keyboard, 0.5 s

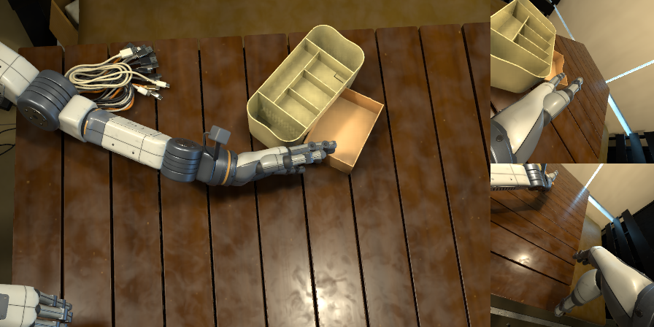R -304 1135 151, 0 100 0, 100 0 -5, 96, tips 15 -12 123, 21 106 124, 4 106 125, -13 107 122, -28 104 102. L 136 1177 345, 75 15 -65, -59 -31 -75, 50, tips 69 -87 87, 34 -146 93, 8 -158 96, -25 -147 91, -49 -124 82. Camera 1266, 2 95 32, 100 -2 0

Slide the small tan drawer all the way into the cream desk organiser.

L> d4 r14 w6 k1 j2 x2 middle -1 0 -2 ring 2 2 5
